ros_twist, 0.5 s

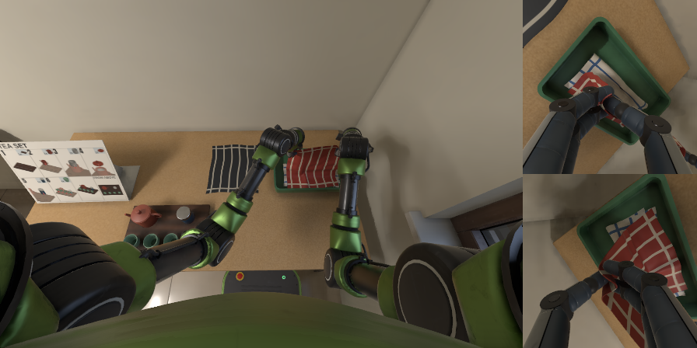R 599 -314 965, 31 -10 -94, -87 36 -33, 0, tips 0 -8 144, 12 1 146, -12 0 145. L 593 -121 965, 28 -16 -95, 62 -73 31, 0, tips 0 0 143, 12 -4 146, -12 -2 147. Base. Camera 100 0 1655, 48 1 -88, 2 -100 0

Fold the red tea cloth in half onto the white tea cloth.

right_twist: {linear: {x: 0.001, y: 0.000, z: -0.001}, angular: {x: 0.01, y: 0.01, z: 0.01}}
right_gripper: {position: 0.000}
right_thumb: {thumb_x: 0.000, thumb_y: 0.000, thumb_z: 0.000}
right_index: {index_x: 0.000, index_y: 0.000, index_z: 0.000}
right_middle: {middle_x: 0.000, middle_y: 0.000, middle_z: 0.000}
left_twist: {linear: {x: 0.002, y: 0.001, z: -0.001}, angular: {x: -0.01, y: 0.00, z: -0.01}}
left_gripper: {position: 0.000}
left_thumb: {thumb_x: 0.000, thumb_y: 0.000, thumb_z: 0.000}
left_index: {index_x: 0.000, index_y: 0.000, index_z: 0.000}
left_middle: {middle_x: 0.000, middle_y: 0.000, middle_z: 0.000}
cmd_vel: {linear: {x: 0.000, y: 0.000}, angular: {z: 0.000}}
